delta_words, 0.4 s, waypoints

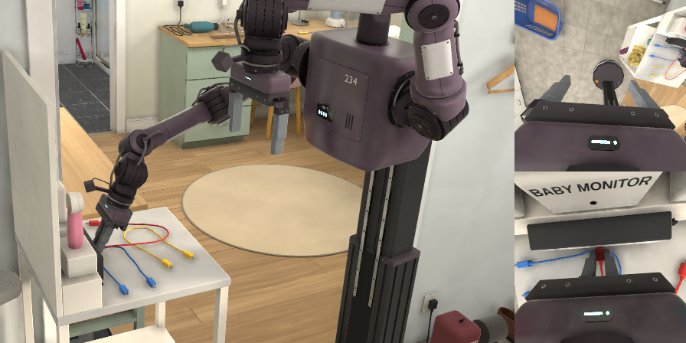R -338 930 1586, -37 91 -21, -49 0 87, 14. L 30 441 1163, 0 100 0, -61 0 79, 110. Base. Camera 968, 3 40 92, 100 -7 0

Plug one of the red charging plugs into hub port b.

R near 1 tipaway 0 open 14 L right 0 tipaway 0 B500500500
